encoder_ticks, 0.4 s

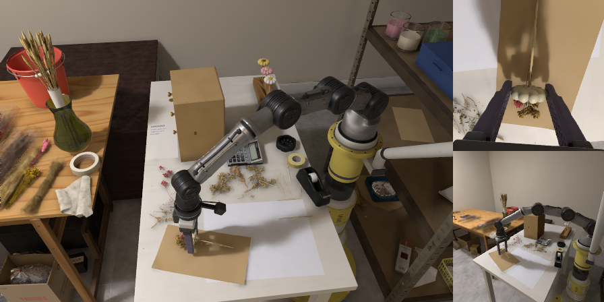R joints -26 64 9 46 0 62 39, 558 271 29, 0 0 -100, 23 97 0, 51. Camera 522 812 896, -8 -71 -70, -99 11 0
1753,2773,2147,2569,2047,2750,2497,51

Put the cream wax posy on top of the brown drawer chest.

1753,2734,2127,2572,2047,2806,2497,46
